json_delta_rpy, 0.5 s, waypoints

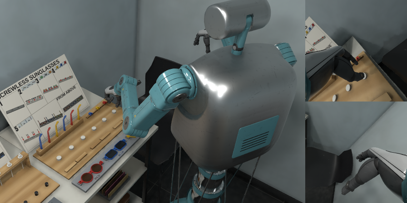R 485 -201 309, 0 0 -100, 100 0 0, 96, tips 15 -12 123, 21 106 124, 4 106 125. L 530 265 60, 2 -3 -100, -87 -49 0, 19, tips 15 -23 125, 15 -71 126, 6 -44 74. Base. Camera -757 772 1264, 66 -38 -65, -45 -89 7

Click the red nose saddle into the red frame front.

{"right": {"position": {"x": 0.1, "y": 0.0, "z": -0.1}}, "left": {"position": {"x": 55.4, "y": 27.4, "z": -3.7}, "rotation": {"roll": 0.7, "pitch": 0.2, "yaw": -0.5}, "grip": 0.14, "thumb": {"thumb_x": 0.2, "thumb_y": -4.1, "thumb_z": -0.4}, "index": {"index_x": 0.4, "index_y": 5.4, "index_z": -0.4}, "middle": {"middle_x": -1.0, "middle_y": 0.0, "middle_z": 0.0}}}
